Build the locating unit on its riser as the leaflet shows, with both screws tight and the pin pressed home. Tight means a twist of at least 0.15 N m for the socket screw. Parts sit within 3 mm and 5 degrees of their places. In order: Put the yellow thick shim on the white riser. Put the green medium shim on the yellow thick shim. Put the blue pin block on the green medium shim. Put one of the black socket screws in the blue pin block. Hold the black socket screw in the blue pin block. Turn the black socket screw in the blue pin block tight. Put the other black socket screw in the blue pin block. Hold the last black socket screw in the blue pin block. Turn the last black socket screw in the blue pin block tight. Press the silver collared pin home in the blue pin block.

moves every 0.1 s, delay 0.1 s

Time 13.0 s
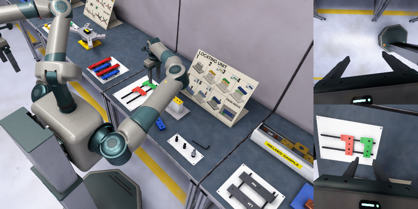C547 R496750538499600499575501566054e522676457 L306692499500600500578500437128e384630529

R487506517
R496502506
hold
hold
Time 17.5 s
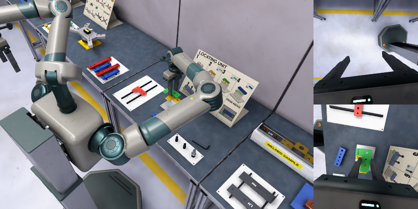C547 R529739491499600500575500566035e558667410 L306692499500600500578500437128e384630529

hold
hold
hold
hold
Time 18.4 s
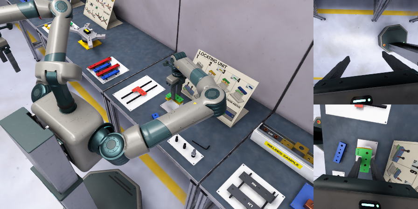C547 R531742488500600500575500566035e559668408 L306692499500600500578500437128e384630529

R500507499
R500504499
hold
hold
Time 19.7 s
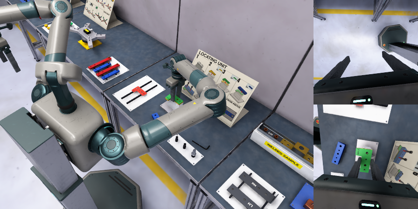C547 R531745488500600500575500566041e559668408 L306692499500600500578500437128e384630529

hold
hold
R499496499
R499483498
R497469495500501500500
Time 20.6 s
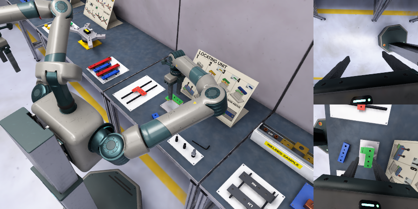C547 R525736482500600500578500562052e560663403 L306692499500600499578500437128e384630529

R458535454500517500500
R461539455500517500504
R466536461500514501500
R473530469499510501500
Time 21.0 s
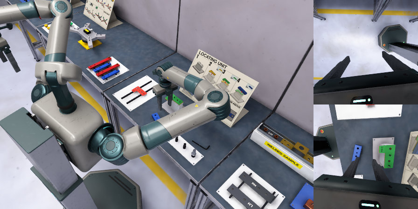C547 R511747467501600501589499546052e561665400 L306692499500600499578500437128e384630529

R484519481499506501500
R492510490
R498502497500501501500
hold
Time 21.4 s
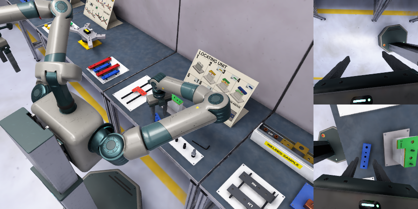C547 R506754461500600500592500539056e562668400 L306692499500600500578500437128e384630529

R500499499
hold
hold
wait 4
R498510500
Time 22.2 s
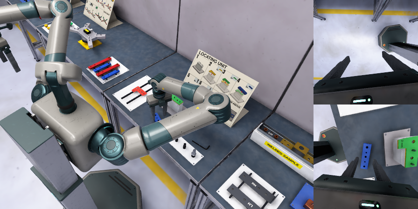C547 R506754461500600500592500539056e562668400 L306692499500600500578500437128e384630529

R497521500e500510509
R497530500
R497531500
R498526500
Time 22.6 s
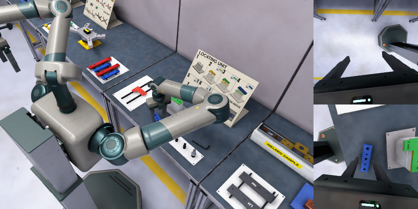C547 R505762461500600500592500539056e562672403 L306692499500600500578500437128e384630530

R499519500
R500510499
hold
hold
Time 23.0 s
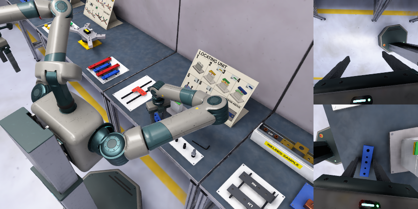C547 R505768461500600500592500539056e562676404 L306692499500600500578500437128e384630529

hold
R500499499500500500460
R500499499500500500460
R500499499500500500460
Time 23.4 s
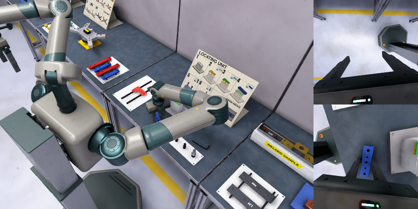C547 R505768461500600500592500539035e562676404 L306692499500600500578500437128e384630529

R499499499500500500490
R500498499500500500490
R500492499500500500490
R500484499
R500472499
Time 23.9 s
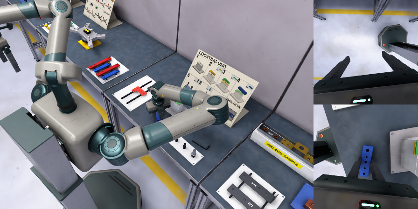C547 R505766461500600500592500539036e562675404 L306692499500600499578500437128e384630529

R499467499
R499472499e497483495
R499483499e498489498
Re499495500
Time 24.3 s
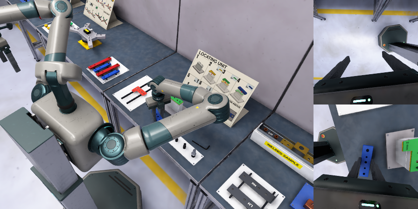C547 R505758461500600500592500539036e562669402 L306692499500600500578500437128e384630529

hold
R500498499
R501495500500502500500
R504483503500515500500
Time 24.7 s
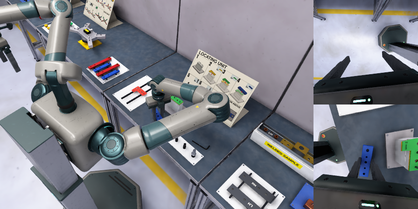C547 R505757461500600500592500539036e562669402 L306692499500600500578500437128e384629530

R509470507500531500500
R513463510501545500500e495477492
R516464513501552500500e494475493
R516468514500554500500e493477496
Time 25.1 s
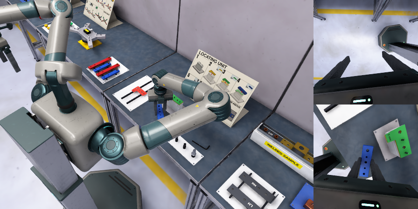C547 R509748465499600500600501495036e561663400 L306692499500600500578500437128e384630529

R516471514500555500500e493479499
R516473513500555499500e492480499
R516474512500556499500e492480499
R516476512500556499500e491481500
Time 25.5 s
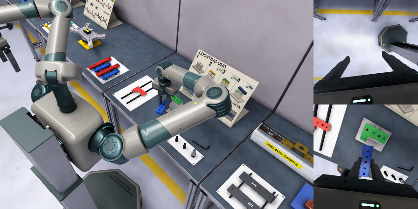C547 R514739470500600500576500435036e558656399 L306692499500600500578500437128e384630529

R516476513501556500500e491481501
R518479514501555499500e491482502
R519481515501555500500e491484504
R521486517500555500500e491486507
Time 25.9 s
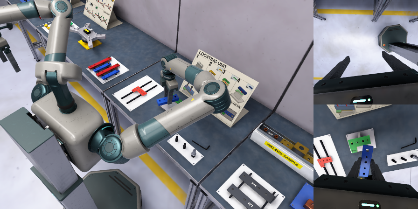C547 R520732475500600500519500402036e555649399 L306692499500600500578500437128e384630529

R522491518500556500500e491489510
R523500519500556500500e492493514
R524510519500555499500e494498516
R522519517500548499500e496504517
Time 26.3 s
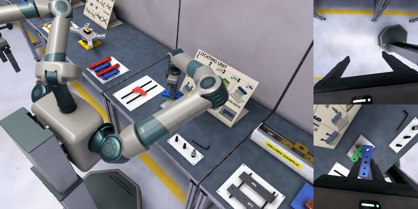C547 R528732482500600500454500411036e553646402 L306692499500600500578500437128e384630529

R519522514500540499500e497507516
R512516508501525500500e499506511
R505507503e499503506
hold
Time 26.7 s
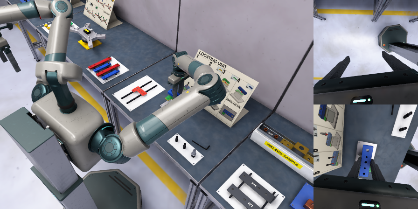C547 R533739486500600500425500433036e552648406 L307692499500600499578500437128e384630529

hold
R499496498500500500500
R500497499500501500500
hold
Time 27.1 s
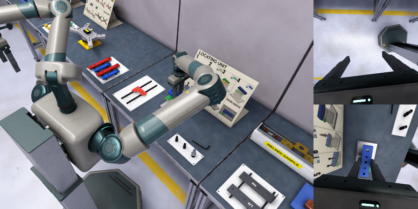C547 R533739486500600500425500434036e552648406 L306692499500600500578500437128e384630529

R500499498500502500500
R500501497
R500504497
R500505498
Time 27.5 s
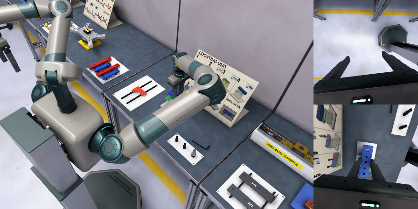C547 R533740486500600500424500435036e552648406 L306692499500600500578500437128e384630529

R500505499
R500503499
hold
hold
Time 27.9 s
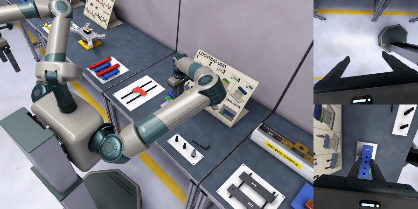C547 R533742486500600500424500435036e553649406 L306692499500600500578500437128e384630529

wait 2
R500499499
R500500499
R500501499
R500500499
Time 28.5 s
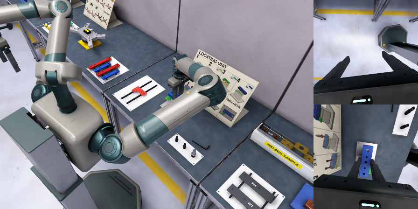C547 R533743486500600500424500435036e553650406 L306692499500600500578500437128e384630529

hold
hold
hold
R500499499500500500516
hold
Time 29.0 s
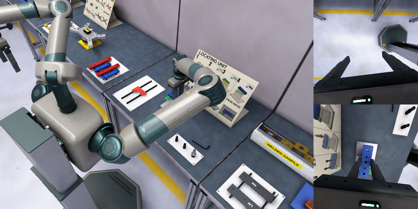C547 R533744486500600500424500435041e553650407 L306692499500600500578500437128e384630529

hold
hold
R499491497
R499475494
R498467483501489500500
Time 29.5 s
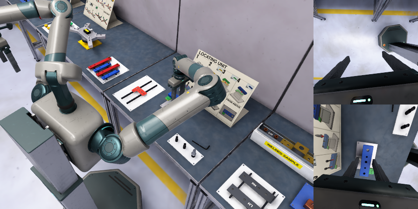C547 R533742485500600500424500435052e553649406 L306692499500600500578500437128e384630529

R496473466501469500500
R496487453500450500500
R497499450500438500500e517512458
R498505454500434500478
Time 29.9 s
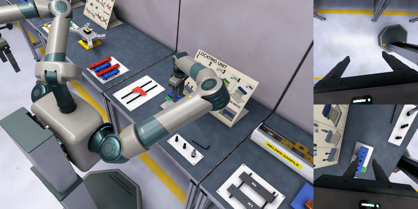C547 R532734475500600501453501411052e557649392 L306692499500600500578500437128e384630529

R497509458499432500500
R497510461499432500500
R497511463499432500500e513521471
R497511464500432500500e511520471
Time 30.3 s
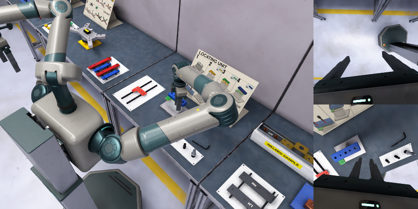C547 R531737460500600500532500405030e562656380 L306692499500600499578500437128e384630529

R498511466500432500500e509519472
R498512467500432500500e508521472
R498512466500432500500e507521472
R498513464500432500500e506521469
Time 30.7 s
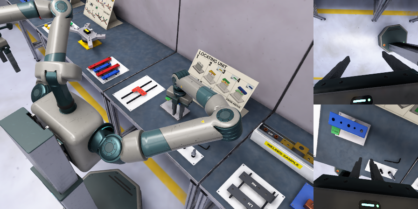C547 R531741449500600500590500457030e565662370 L306692499500600500578500437128e384630529

R498514461500432500500e505522466
R498515459500436500500e503522464
R497514458499442500500
R497512465499457500500
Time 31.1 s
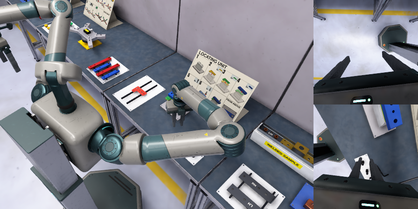C547 R531746436500600501594500534030e566670357 L306692499500600500578500437128e384630530

R498507479499475500500
hold
R499500498500498500500
hold
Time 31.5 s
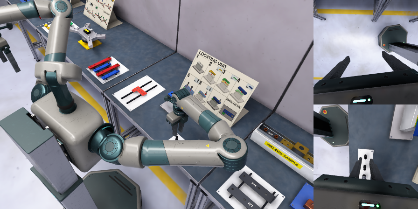C547 R530749429500600500579500561030e566672353 L307691499500600500578500437128e384630530

R499499499
R499504499
R499513499
R498522498
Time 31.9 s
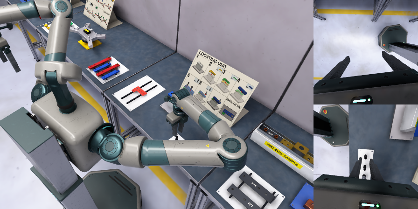C547 R530750429500600500580500560030e566673353 L306692499500600500578500437128e384630530

R499525498
R499522498
R500516499
R500510499
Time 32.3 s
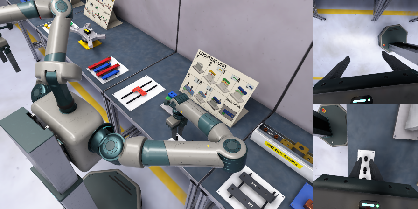C547 R530758428500600500580500560030e567677353 L307692499500600500578500437128e384630530

hold
R499501499
hold
hold
